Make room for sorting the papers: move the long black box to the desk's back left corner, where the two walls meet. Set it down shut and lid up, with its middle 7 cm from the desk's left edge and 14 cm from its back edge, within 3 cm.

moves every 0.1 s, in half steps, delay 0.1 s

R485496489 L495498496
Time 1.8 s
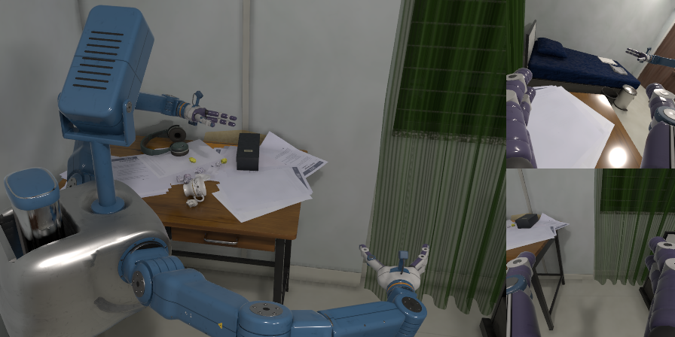C529 R588693494516506598598492484126t500425646i512574647m488574647e502671406 L474681654587506451455471416126t500575645i512426647m488426647e372649621

R489488485 L490490502
R486474487e518448534 L491476501e543490507
R482458490e517432531 L493460497e543470507
R483450489e517422531 L493452497e544458508
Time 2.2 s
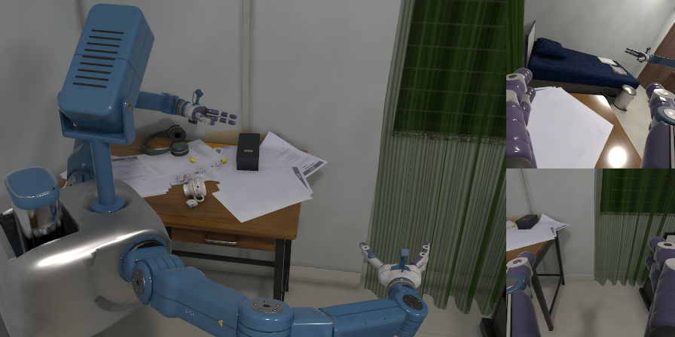C529 R588690494516506599599493485126t500425646i512574647m488574647e502669406 L473678655587507451455470416126t500575645i512426647m488426647e372648621

R483456489e519426532 L493458497e546464509
R485468489e518438534 L494470498e547478507
hold
hold
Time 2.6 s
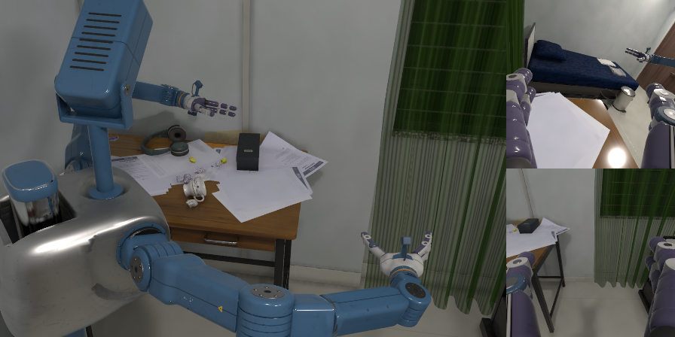C529 R588683494516506599599493485126t500425646i512574647m488574647e502661406 L473671655587507451455471416126t500575645i512426647m488426647e372639621

hold
hold
hold
L494498498
L498508495507500505500
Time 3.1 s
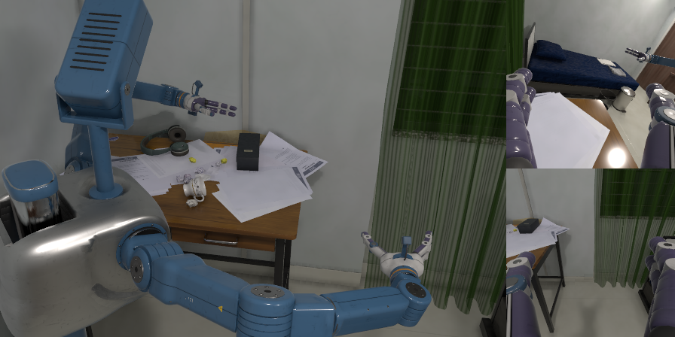C529 R588683494516506599599493485126t500425646i512574647m488574647e502661406 L473671655587507451455471416126t500575645i512426647m488426647e372639621

L505528493518502514500
L515554491532508527500
L520580493545512537500
L521602496558518547500
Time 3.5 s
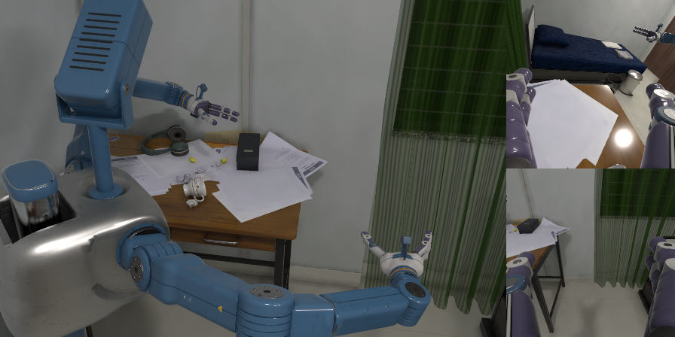C529 R588682494516506599599493484126t500425646i512574647m488574647e502661406 L477682654581531451454481413126t500575645i512426647m488426647e379637620

L515612506571524552500
R483494489 L510614522582532557500
L507606535589540557500
L508592547592548559500
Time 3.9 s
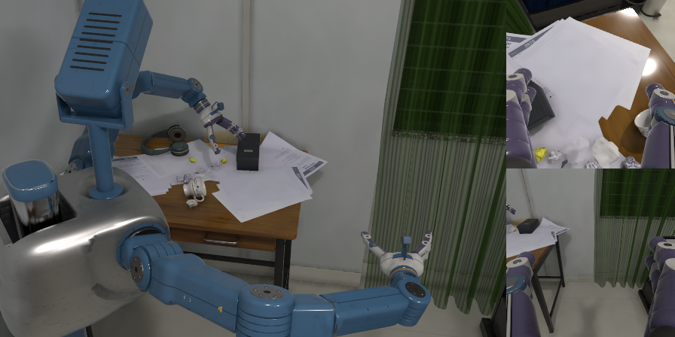C529 R588682494516506599598493484126t500425646i512574647m488574647e502661405 L480707659550580467437508423126t500575645i512426647m488426647e398635615

L514568554591552556500
L526546557590558553500
L540522554582560548500
L551506543575558543500
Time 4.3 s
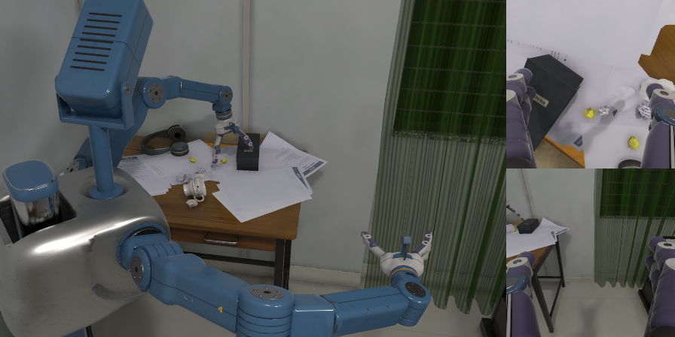C529 R588682494516506598598493484126t500425646i512574647m488574647e502661405 L483718670515599506411516458126t500575645i512426647m488426647e414636609

L555494530564552534500
L552486516552544526500
L543486507537532520500
L528488501525520513500
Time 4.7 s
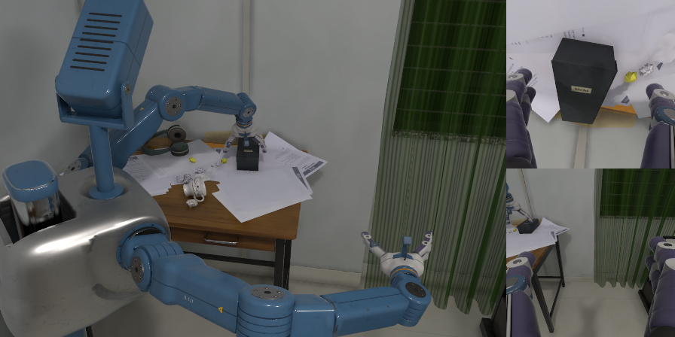C529 R588682494516506599599493484126t500425646i512574647m488574647e502661406 L495717677502590543400504497126t500575645i512426647m488426647e430640600

L510494498513510505500
hold
hold
hold
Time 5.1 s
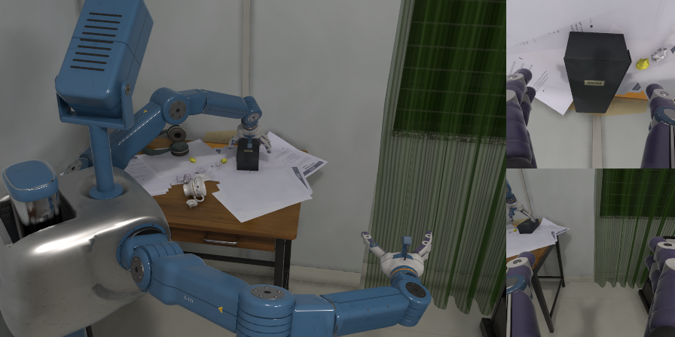C529 R588682494516506599599493484126t500425646i512574647m488574647e502661406 L498716678501587550400500504126t500575645i512426647m488426647e433641597

hold
hold
hold
L492496494
hold
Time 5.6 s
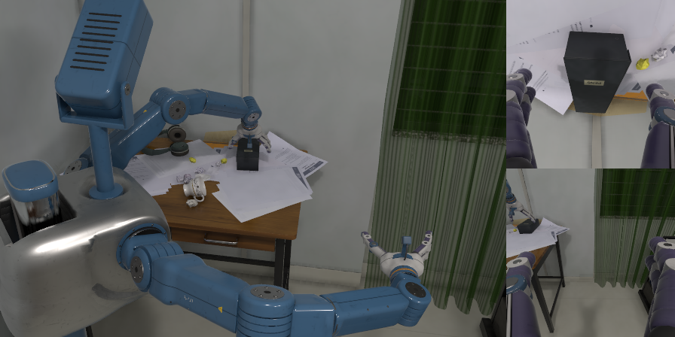C529 R588682494516506599599493485126t500425646i512574647m488574647e502661406 L498716678502587550400500503126t500575645i512426647m488426647e433641597

hold
hold
L489528517t500492500i500508500m500508500
L484556537t500488500i500512500m500512500
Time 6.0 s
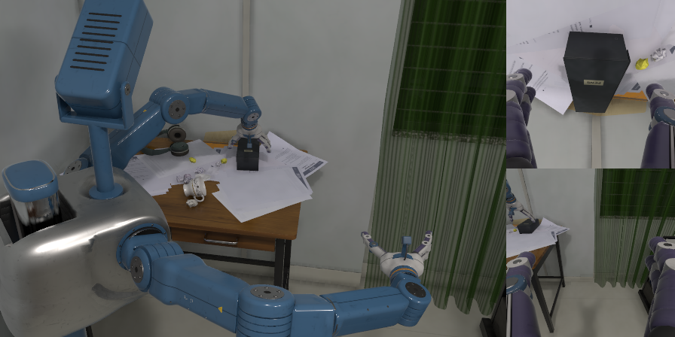C529 R588682494516506599599493485126t500425646i512574647m488574647e502661406 L498717678502587550400500503126t500573646i512428647m488428647e433642598

L482576547t500489500i500511500m500511500
L485574546500500500500t500491500i500511500m500511500
L485558531t500493500i500511500m500511500
L487536516502500501500t500494500i500511500m500511500
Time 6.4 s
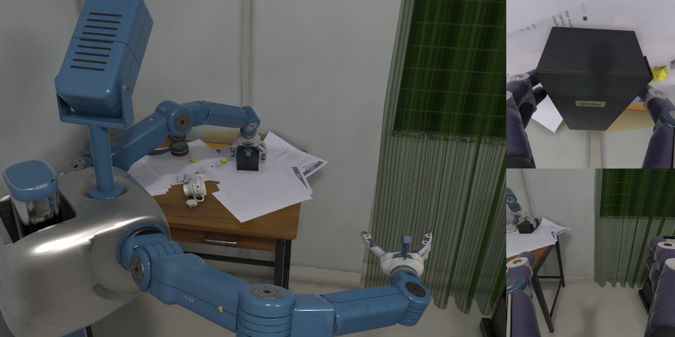C529 R588682494516506599599493484126t500425646i512574647m488574647e502661406 L497731688501587549400499503102t500561646i512442647m488442647e435654604

L488514503t500494500i500511500m500511500
Lt500494500i500511500m500511500
Lt500493500i500504500m500504500
Li500500499m500500499
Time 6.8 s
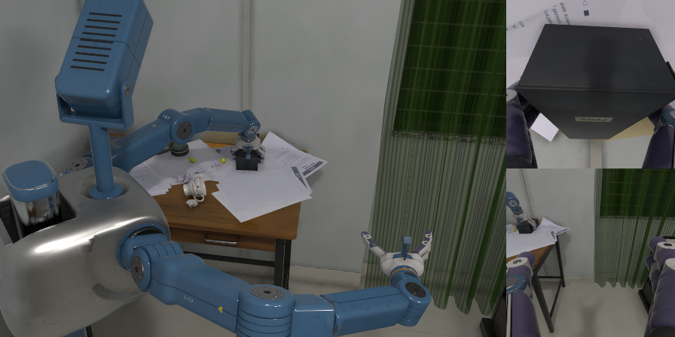C529 R588682494516506599599493484126t500425646i512574647m488574647e502661406 L497735690501587549400499503083t500554646i512454647m488454647e436662606

Lt500492500i500509499m500508499
Lt500480499i500520498m500520498
Lt500469497i500528497m500528497
R483494489 L486496487
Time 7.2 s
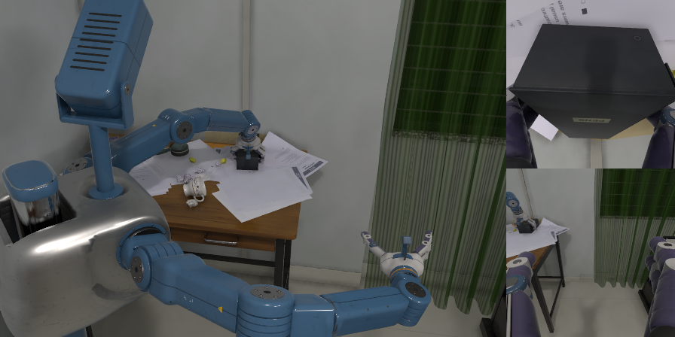C529 R588682494516506599599493485126t500425646i512574647m488574647e502661406 L497735691501587549400499503079t500550646i512454646m488454646e436662606

R483488489e518460534 L486492487t500467495i500531495m500531495e512556503
R483478489e518450534 L484484487e511548505
R483470489e518440534 L484474487e511536505
R483462489e518434534 L482466486e511528505
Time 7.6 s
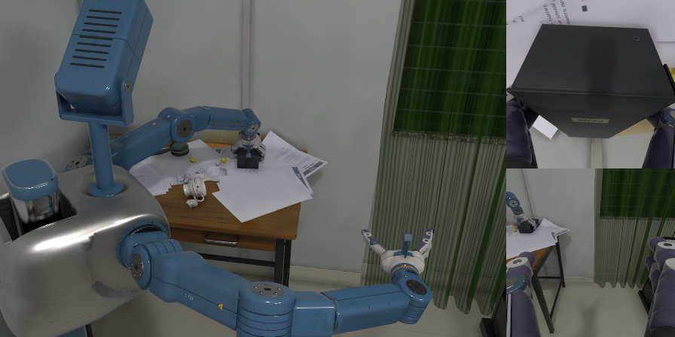C529 R588679494516506599599493485126t500425646i512574647m488574647e502658406 L497732691501587549400499503078t500549645i512454646m488454647e436659606

R483454489e518428534 L482460486500500500500e511520505
R483446489e516424533 L480454485e511516505
R481440488e515422532 L480448485499498502500e512512503
R481442488e516420533 L479452482e512514503
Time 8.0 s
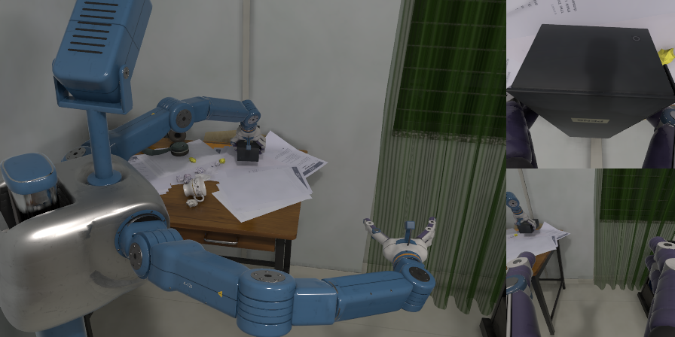C529 R588671494516506599599493485126t500425646i512574647m488574647e502652405 L497724691501587549400499503078t500549645i512454646m488454647e436652606

R482446486e518420534 L481458483499500502500e514516504
R484446487e518418534 L479458482e513514505
R481452488499500502500e518422534 L479466482e513520505
R481452488e518422534 L479466482498500504500e514522504
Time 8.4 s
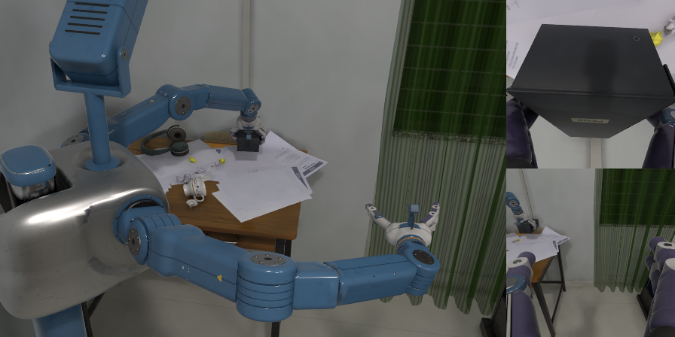C529 R588660494516506599599493485126t500425646i512574647m488574647e502640405 L497712691501587549400499503078t500549645i512454646m488454647e435639606

R481452488e518420534 L478468480e514522504
R482450486e518420534 L478464480e513518505
R482452486e520420535 L476468479e513518505
R482448486e518420534 L474468478497500503500e513520505
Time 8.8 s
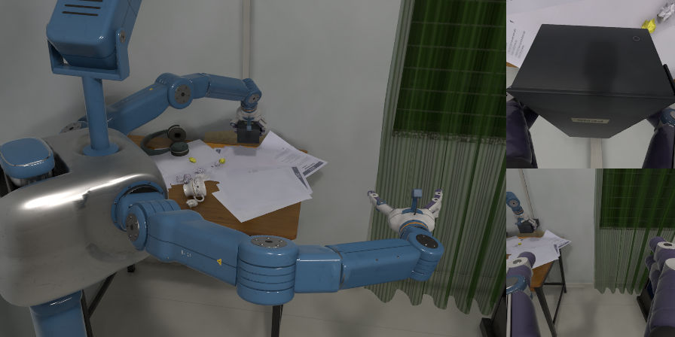C529 R588652494516507599599493485126t500425646i512574647m488574647e502633405 L497704691501587549400499503078t500549645i512454646m488454647e436633606

R481454488e519422536 L474474478e513526505
R479456487e520424535 L474478478e515530506
R479454487e518422534 L474478478e516526504
R482450486500500500500e519418536 L474474478e516524504
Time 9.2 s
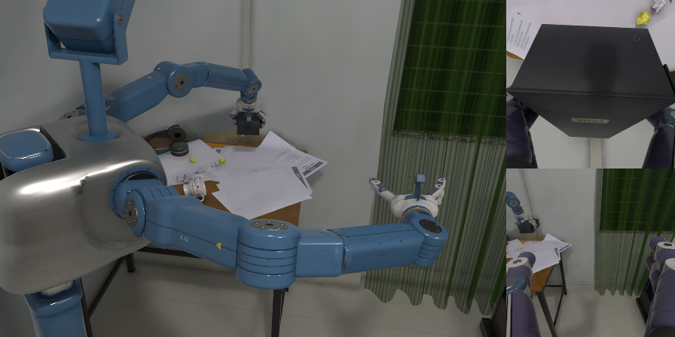C529 R588643494515507599599493485126t500425646i512574647m488574647e501625405 L497695690501587549400499503078t500549645i512454646m488454647e435623606

R480454485e519420536 L473476478498500506500e516526504
R480456485e519420536 L471480477e516528504
R480454485e519420536 L472480475e516528504
R480454485e519420536 L472480475e516528504
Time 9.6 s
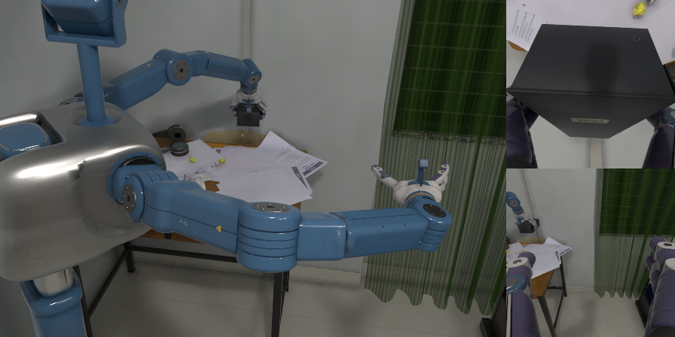C529 R588634494515506599599493485126t500425646i512574647m488574647e501616405 L497687691501587549400499503078t500549645i512454646m488454647e435614606

R480456485e519422536 L472484473495500507500e515532506
R478456484e519420536 L470484472e515532506
R478452484497500501500e519416536 L470480472e515526506
R478454486e519416536 L468482473e515526506
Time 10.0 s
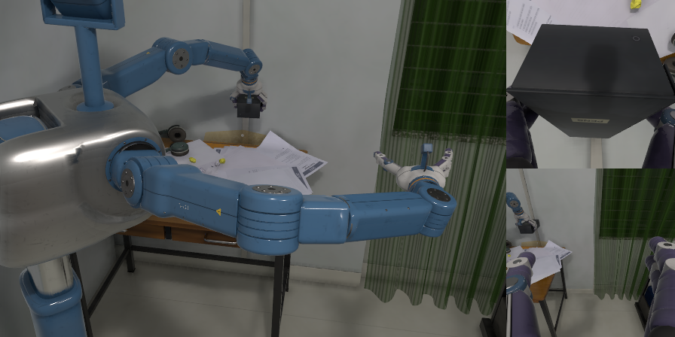C529 R588625494515506599599493485126t500425646i512574647m488574647e501606404 L497677690501587549400499503078t500549645i512454646m488454647e435603606

R478454484e519416536 L468484473e515528506
R478456484e521416537 L467486471493498506500e515530506
R478456484e521414537 L467486471e517530507
R478456484496500498500e520414539 L467488471494500508500e517530505
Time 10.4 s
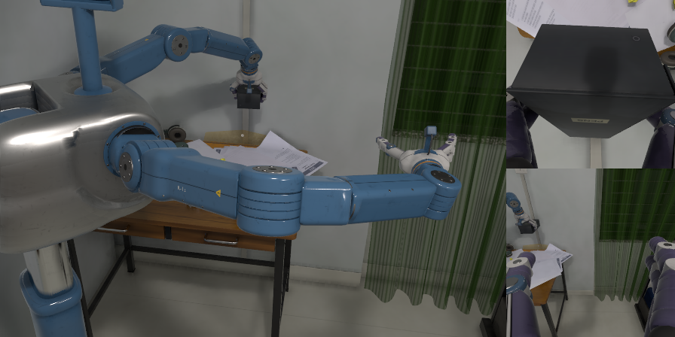C529 R588617494515506599599493485126t500425646i512574647m488574647e501599404 L497669690501587549400499503078t500549645i512454646m488454647e435596606

R477456484e520414539 L467490471e517530505
R477462484e522414540 L466494468e517532505
R477470484e522420540 L466504468e517540507
R477482484e522432540 L466514468e515556506
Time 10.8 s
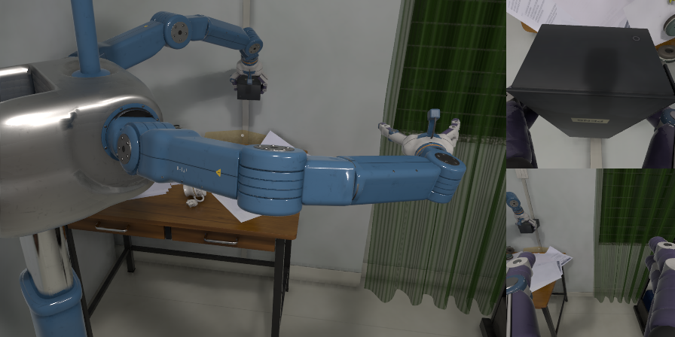C529 R588608494515506599599493485126t500425646i512574647m488574647e501589404 L497660691500587549400499503078t500549645i512454646m488454647e435585606

R477490484 L465522470
hold
hold
L466530468
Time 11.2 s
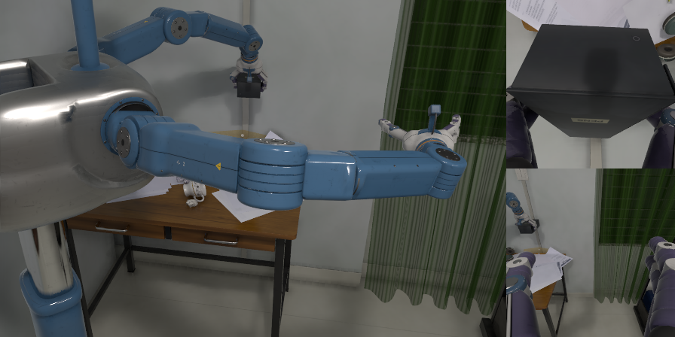C529 R588607494515506599599493485126t500425646i512574647m488574647e501588404 L497659691501587549400499503078t500549645i512454646m488454647e435584606

hold
hold
L453536467
L441538464495502507500
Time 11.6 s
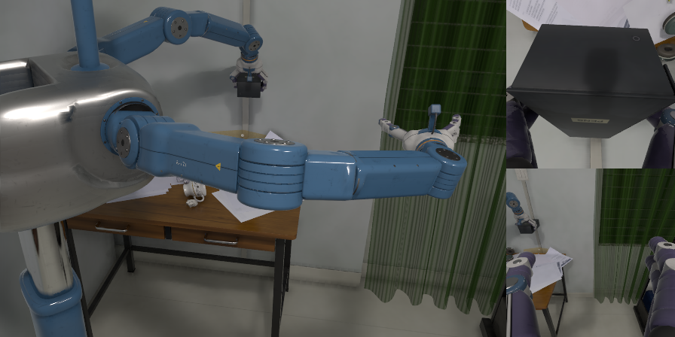C529 R589607494515506599599493485126t500425646i512574647m488574647e501588404 L496660690501587549400499503078t500549645i512454646m488454647e435582606

L431536468498502506500
L422532480498502504500
L414530494501500503500
R477498484 L406536501500500500500
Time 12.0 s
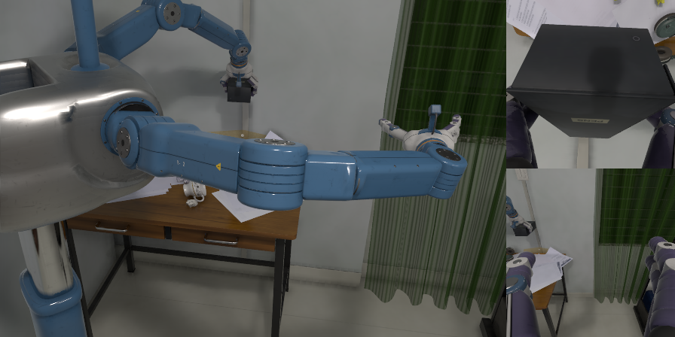C529 R588607494515506599599493485126t500425646i512574647m488574647e501588404 L487664688502587550400499505078t500549645i512454646m488454647e430575607

L404538507500502500500
L403532513
L399532512502500501500
L396534510500500500500
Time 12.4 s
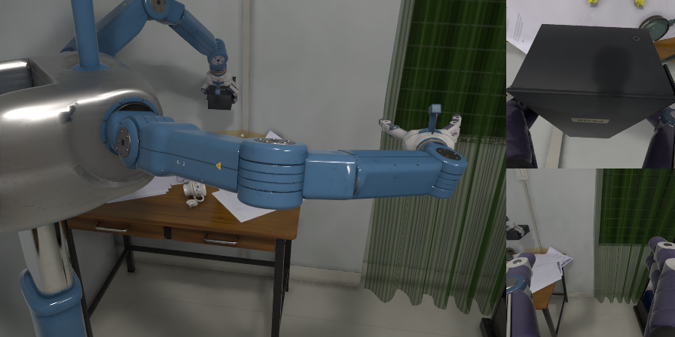C529 R589607494515506599599493485126t500425646i512574647m488574647e501587404 L469672691503587549400499507078t500549645i512454646m488454647e419570613

L391538510499502502500
L391536510
L389538510499500502500
L390536508499500502500
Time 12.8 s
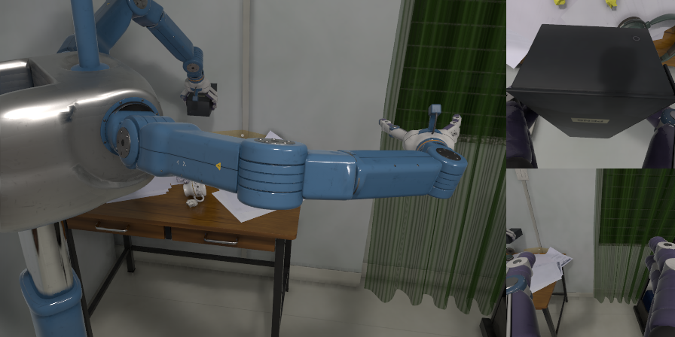C529 R588607494515506599599493485126t500425646i512574647m488574647e501587404 L446682695504588548400500509078t500549645i512454646m488454647e399572623

L392534504499500502500
L390534503
L391534501
L391532501
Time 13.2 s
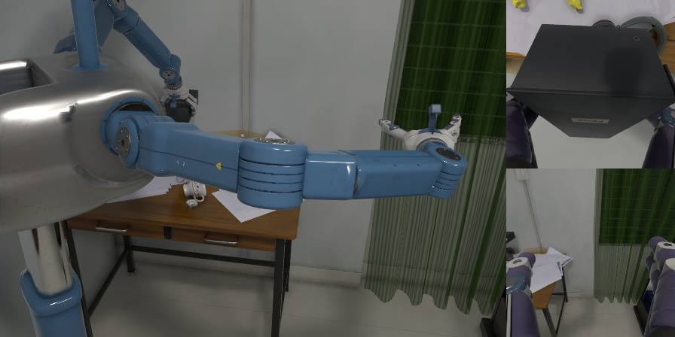C529 R588607494515506599599493485126t500425646i512574647m488574647e501587404 L429689697504588547400500509078t500549645i512454646m488454647e385576627

L390532503498496504500
L392530504
L394528505500496504500
L396526506503496503500
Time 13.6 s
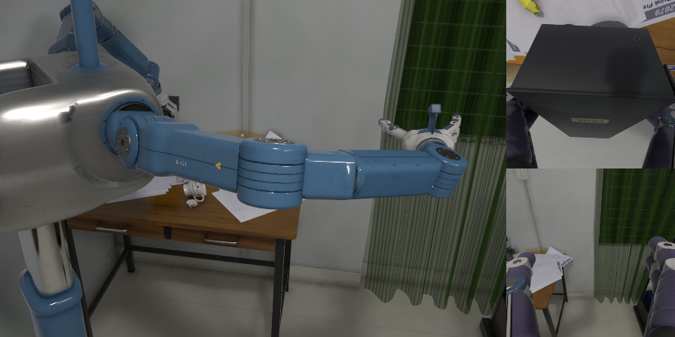C529 R588607494515506599599493485126t500425646i512574647m488574647e501587404 L406697700503589546400499508078t500549645i512454646m488454647e362587628

L395526507503496503500
L397524508503496503500
L397522513502496505500
L400520516505496504500
